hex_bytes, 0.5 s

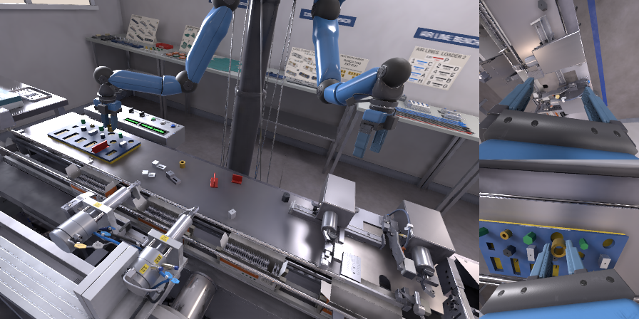R -517 554 940, -10 100 1, 98 10 -15, 28. L 435 338 592, 3 98 -21, 82 10 56, 94. Base. Camera 1523, 7 58 81, 99 -12 0

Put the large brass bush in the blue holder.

82C7CA8B4800800800FFF800800800800800800000800800800
